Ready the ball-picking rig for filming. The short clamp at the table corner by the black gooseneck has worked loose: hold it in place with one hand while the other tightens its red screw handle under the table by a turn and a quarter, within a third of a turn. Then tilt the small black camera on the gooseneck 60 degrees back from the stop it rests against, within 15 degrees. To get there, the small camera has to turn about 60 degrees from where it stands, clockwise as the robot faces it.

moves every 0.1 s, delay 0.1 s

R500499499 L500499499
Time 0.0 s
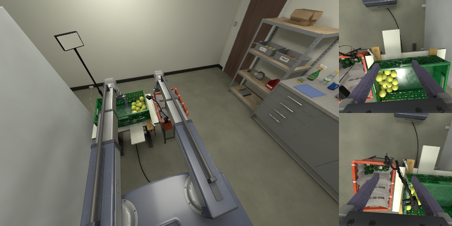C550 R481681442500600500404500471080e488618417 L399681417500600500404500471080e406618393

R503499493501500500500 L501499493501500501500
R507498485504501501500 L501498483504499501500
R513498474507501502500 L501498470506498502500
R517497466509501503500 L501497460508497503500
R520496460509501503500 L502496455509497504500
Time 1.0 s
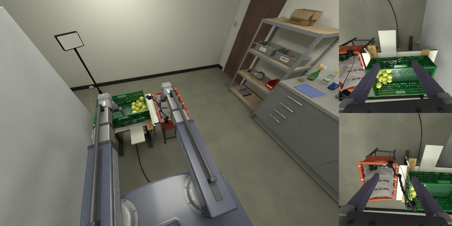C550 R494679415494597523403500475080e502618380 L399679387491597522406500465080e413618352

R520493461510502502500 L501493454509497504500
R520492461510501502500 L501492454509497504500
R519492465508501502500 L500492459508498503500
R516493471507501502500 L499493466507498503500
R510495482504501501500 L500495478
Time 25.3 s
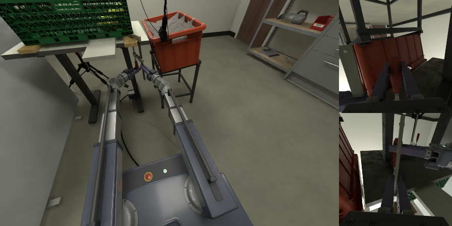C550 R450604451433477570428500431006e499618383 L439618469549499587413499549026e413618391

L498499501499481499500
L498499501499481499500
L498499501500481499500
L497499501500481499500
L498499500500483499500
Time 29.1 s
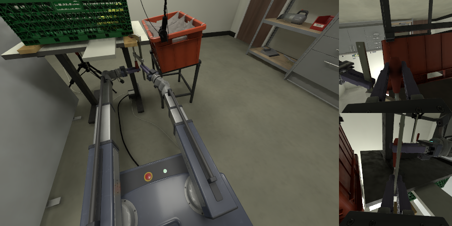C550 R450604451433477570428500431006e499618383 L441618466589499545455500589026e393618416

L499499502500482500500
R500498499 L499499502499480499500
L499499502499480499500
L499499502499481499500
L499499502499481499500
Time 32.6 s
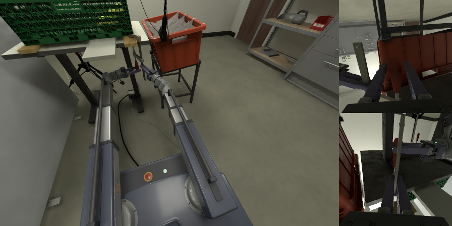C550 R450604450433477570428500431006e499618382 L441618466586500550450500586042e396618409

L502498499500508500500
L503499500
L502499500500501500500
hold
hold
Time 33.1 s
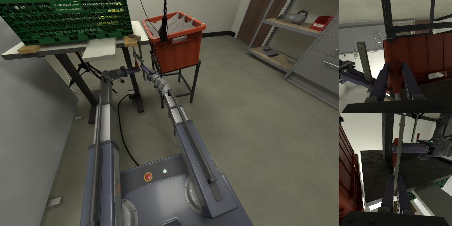C550 R450604450433477570428500431006e499618382 L442618466591499541459500591027e393618416

hold
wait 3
L500499500500495500500
L500499501500490500500
L500499502500485500500
L499499502500482500500
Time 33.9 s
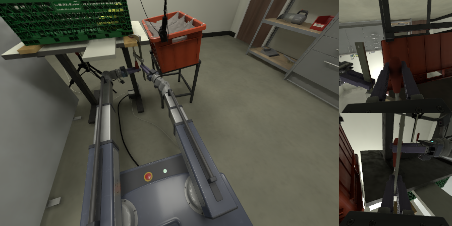C550 R450604450433477570428500431006e499618382 L442618466589499545455500589026e394618413

R500498499 L499499502499481500500
L499499502499480499500
L499499502499480499500
L498499502499480499500
L498499502500481499500
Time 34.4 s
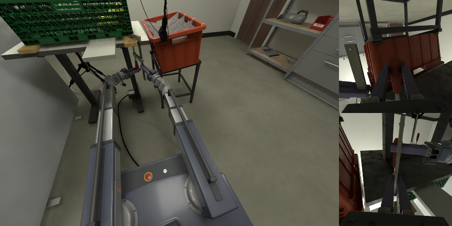C550 R450604450433477570428500431006e499618382 L441618467571499570430499571026e405618398

R500498499 L498499502500480499500
L498499501500480499500
L498499501500480499500
L498499501500480500500
R500498499 L498499501500480500500
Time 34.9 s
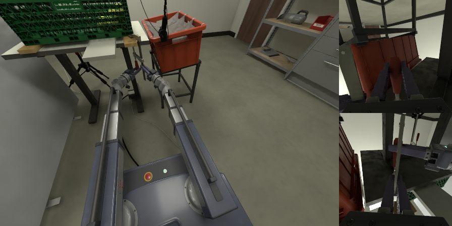C550 R450604450433477570428500431006e499618382 L440618468543499590410500543026e420618386

L498499501500481500500
L498499500500481499500
L498499500500483499500
L498499500500487500517
L499499499500493500500
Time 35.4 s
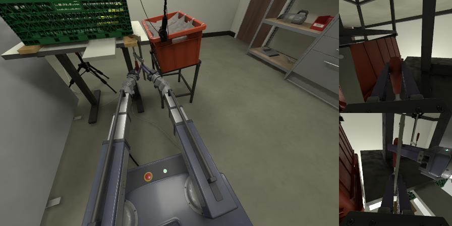C550 R450603450433476570428500431006e499618382 L438618468508499600400500508026e436618381

L500499498
L501499498500504500500
R500499499 L501499499500510500500
L501500500500515500500
L503500500500518500500
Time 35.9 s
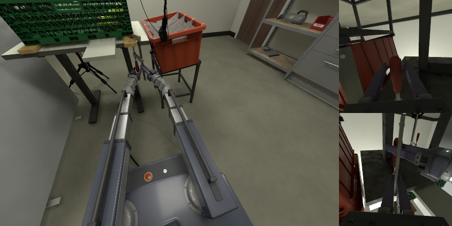C550 R450603450433477570428500431006e499618382 L438618468508499600400500508043e436618381

L503500499500519500500
L503500499500520500500
L503500499500520500500
L502500499500520500500
L503499499500520500500
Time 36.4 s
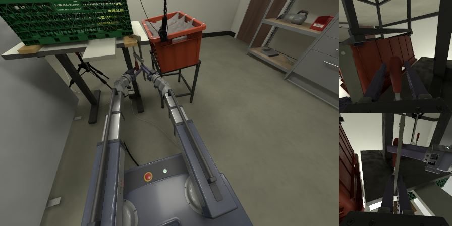C550 R450603450433477570428500431006e499618382 L439618468539499592408500539043e420618386

L502499498500519500500
L502499498500519500500
L502500498500520500500
L502500499500520500500
L502500498500520500500
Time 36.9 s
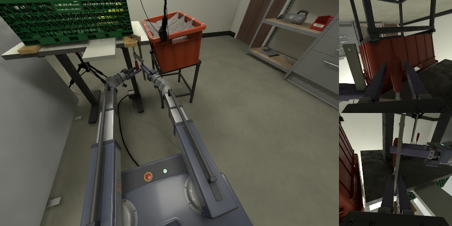C550 R450603450433477570428500431006e499618382 L441618467565499576424500565043e406618397

L502500498500520500500
L502499498500519500500
L501499498500517500500
L501499498500514500471
L501500499500508500500
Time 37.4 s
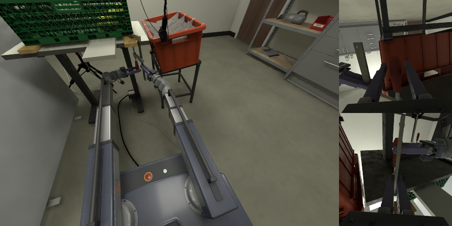C550 R450603450433477570428500431006e499618382 L442618466586499550450500586043e395618412

L502500500
L503500500500501500500
hold
L500499501
hold
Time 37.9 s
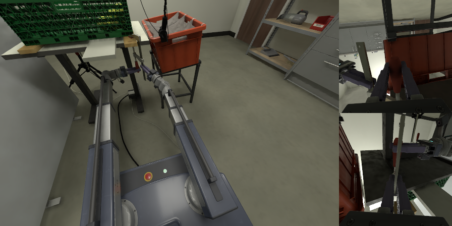C550 R450603450433477570428500431006e499618382 L442618465591500541459499591026e393618416

hold
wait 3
L500499501499495500500
L500499502499490500500
L499499502499485500500
L499499503499482500500
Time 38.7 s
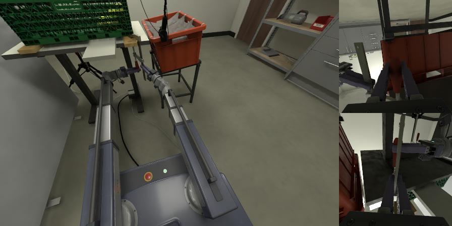C550 R451603450433476570428500431006e499618382 L442618466587499549451499587025e395618413

L499499503499480500500
L499499502499480499500
L499499502499480499500
R500499499 L499499502499481499500
L498499502499481499500
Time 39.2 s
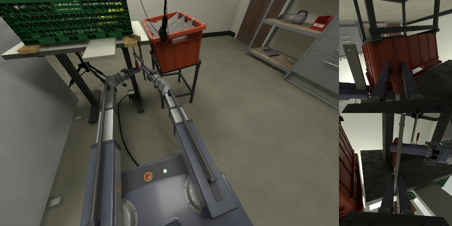C550 R451603450433476570428500431006e499618382 L441618467566499575425499566025e405618397

R500499499 L498499502499481499500
L498499502499480499500
L498499502499480499500
L498499501499480500500
R500499499 L497499501500480500500
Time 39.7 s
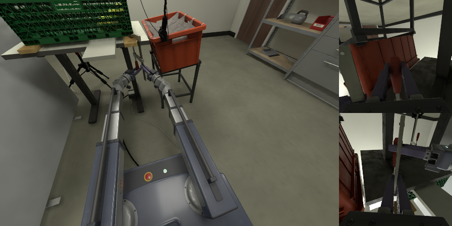C550 R451603450433476570428500431006e500618382 L440618468537499593407500537025e420618386

L497499501500481500500
L497499501500482500500
L498499501500484500500
L498500500500486499517
L499500499500492499500
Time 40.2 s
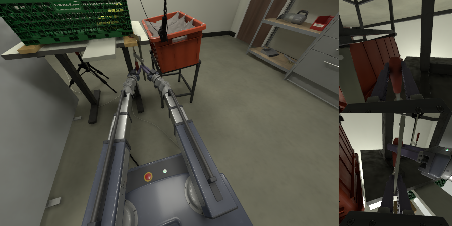C550 R451603450433476570428500431006e500618382 L438618468509499600400500509025e436618381

L500500498
L501500499500505500500
L502500500500511500500
L501500500500515500500
L503500499500518500500
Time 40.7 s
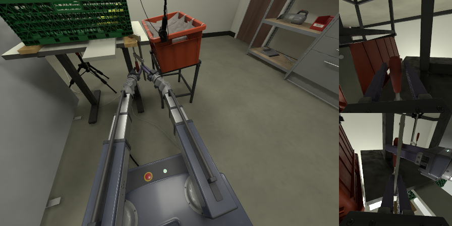C550 R451603450433476570428500431006e499618382 L438618468508499600400500508042e436618381

L502500499500519500500
L503500499500520500500
L503500499500520500500
L502500499500520500500
L503500499500520500500
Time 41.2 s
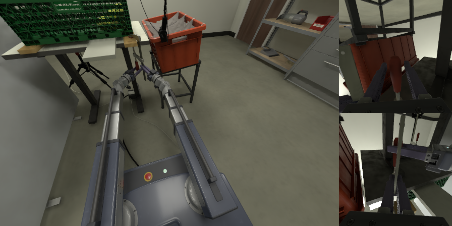C550 R451603450433476570428500431006e499618382 L440618467543499590410500543042e420618385

L502500499500519500500
L502500499500520500500
L502500498500520500500
L502500498500520500500
L502500498500519500500
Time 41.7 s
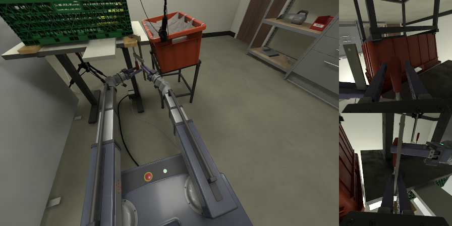C550 R451603450433476570428500431006e500618382 L441618466570499571429500570042e406618397

L502500498500519500500
L502500498500519500500
L501500498500517500500
L501499499500514500471
L501499500500509500500
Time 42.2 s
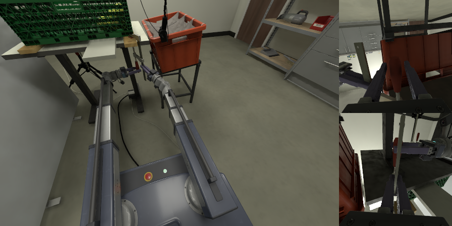C550 R451603450433476570428500431006e500618382 L442618465589500546454500589042e395618411

L502500501
L502500500
hold
hold
hold
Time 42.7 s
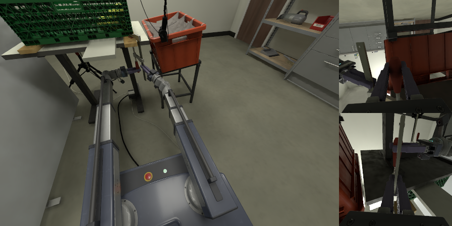C550 R451603450433476570428500431006e500618382 L443618465591500541459500591025e393618416

hold
L500499501500495500500
L499499502500490500500
L499499503500484500500
L499499503500482500500
L499499503500480500500
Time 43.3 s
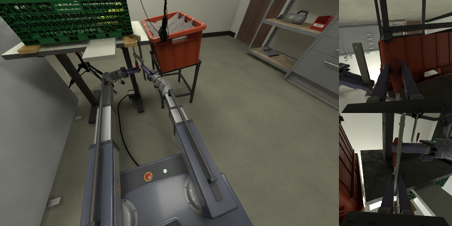C550 R451603450433476570428500431006e500618382 L442618466584499554446500584025e397618410

L498499503499480500500
L498499503499481500500
L498499502499481500500
R500500499 L498499502499480500500
L498500502499480500500
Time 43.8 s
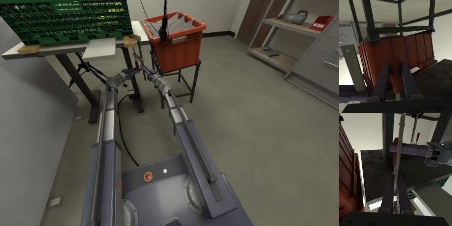C550 R451603450433476570428500431006e500618382 L441618467561499579421500561025e408618395

L498500502500481500500
L497499502500481499500
L497499502500480499500
L497500502500480499500
L497500501500480500500
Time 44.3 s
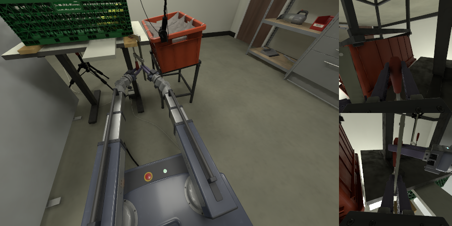C550 R451603450433476570428500431006e500618382 L440618467531500595405500531025e424618384

L497500501500481500500
L497500501500484500500
L498500501500487500517
L499500500500492500500
L499500499500498500500
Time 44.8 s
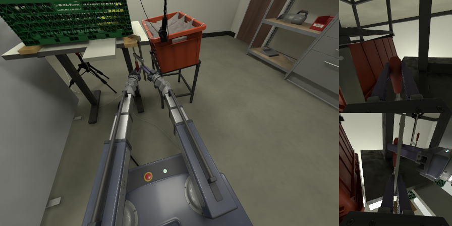C550 R451603450433477570428500431006e500618382 L438618468503500600400500503025e438618380

L500500498500505500500
L501500499501510500500
L502500500501515500500
L503500500500518500500
L503500499500519500500
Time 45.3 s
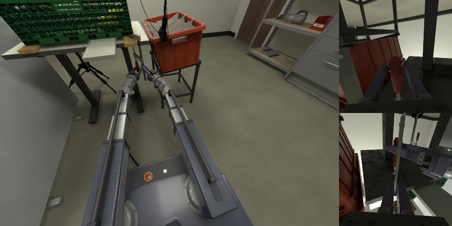C550 R451603450433476570428500431006e500618382 L439617467517499599401500517042e434618381

L503500499500520500500
L503500499500520500500
L502500499500520500500
L503500499500520500500
L502500499500519500500
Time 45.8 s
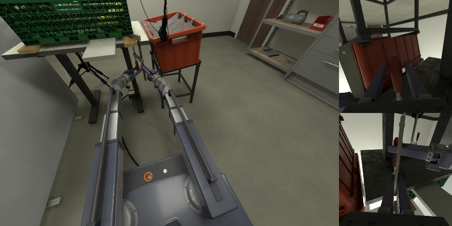C550 R451603450433476570428500431006e500618382 L441617466549499587413500549042e418618387

L502500499500519500500
L502500499500520500500
L502500499500520500500
L502500498500520500500
L502500497500520500500
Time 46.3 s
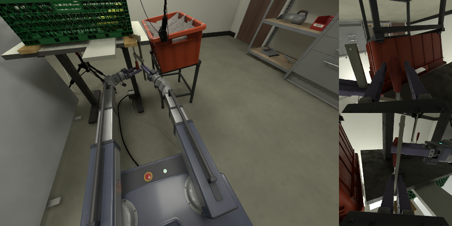C550 R451603450433476570428500431006e500618382 L442617466575499566434500575042e403618399

L501500498500519500500
L501500498500517500500
L501500499500514500471
L502500500500508500500
hold
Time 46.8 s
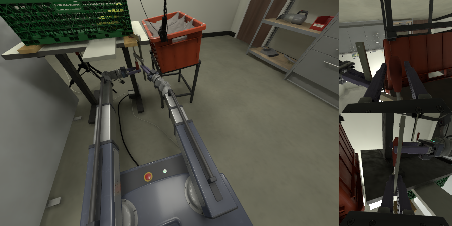C550 R451603450433476570428500431006e500618382 L442617465591499542458500591042e394618414

L502500500500501500500
hold
hold
hold
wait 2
L500500501500495500500
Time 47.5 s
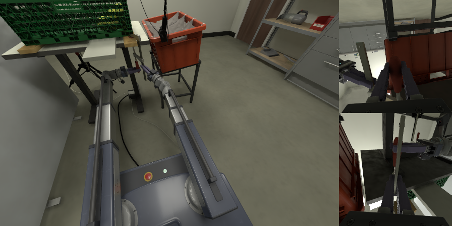C550 R451603450433476570428500431006e500618382 L443617465591499541459500591026e394618415

L500500502500490500500
L500500503499485500500
L499500503499482500500
L499500504499480500500
L499500503499480500500
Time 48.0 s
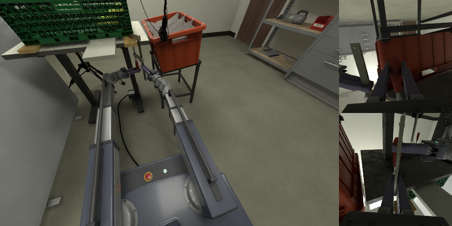C550 R451603450433476570428500431006e500618382 L442617465582499557443500582026e399618406

L498500503499480500500
L498500503499480500500
L498500503499480500500
L498500503499480500500
R500500500 L498500503499480500500
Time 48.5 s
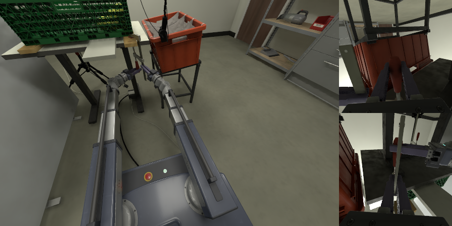C550 R451603450433476570428500431006e500618382 L441617467556499583417500556026e411618392

L498500503499479500500
L497500503499480500500
L497500502499480500500
L497500501499480500500
L497500501500480500500
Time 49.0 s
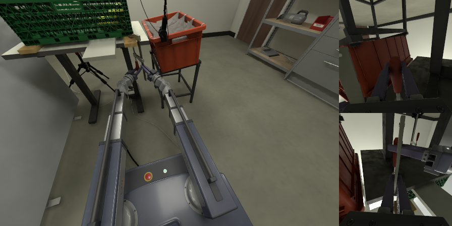C550 R451603449433476570428500431006e500618382 L440618467525499597403500525025e427618383

L497500501500482500500
L497500500500486500520
L498500499500492500500
L499500498
hold
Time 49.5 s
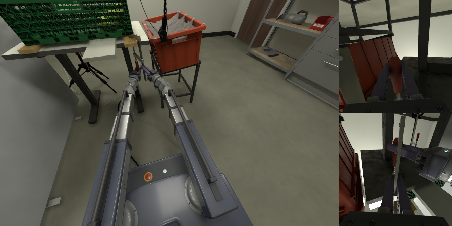C550 R451603449433476570428500431006e500618382 L439618467503499600400500503026e439618380

L500500498500499500500
hold
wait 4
R500500499500500500526
hold
hold
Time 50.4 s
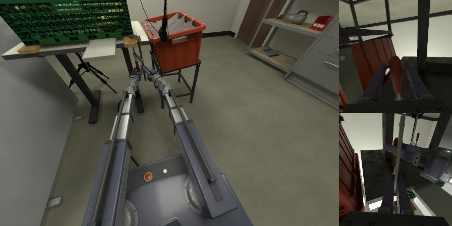C550 R451603449433476570428500431006e500618382 L439618467502500600400500502045e440618379

R502500498 L500499498
R508499491 L499499489500502500500
R515500483500500500500 L499499477500505500500
R523506474497501498500 L501501466499510500500
R527514470494502496500 L505504462498514500500
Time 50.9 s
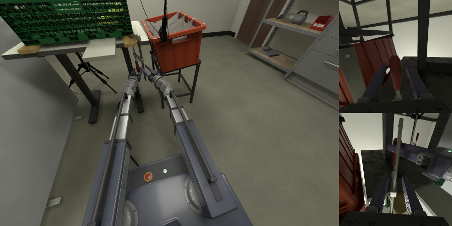C550 R454604446433477570428500431032e502618378 L438618463505500600400500505045e438618375

R524525476489503494500 L511513467494515500500
R519533485486504492500 L516522474490515500500
R515536492485505491500 L516530478486513500500
R514536493486505491500 L512534478483511500500
R513534494486505492500 L507537476482508500500
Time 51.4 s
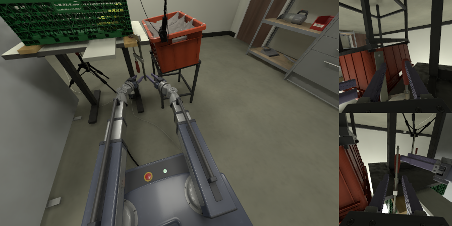C550 R465617436435497576424496435032e511618364 L444626447528513595404503528045e430618363

R512533492486505492500 L502539473480505500500
R512533491487505492500 L497539471480502501500
R513534489486505492500 L493538469480500502500
R515536487485505491500 L489537466480497502500
R516537485484505491500 L486536464480495502534
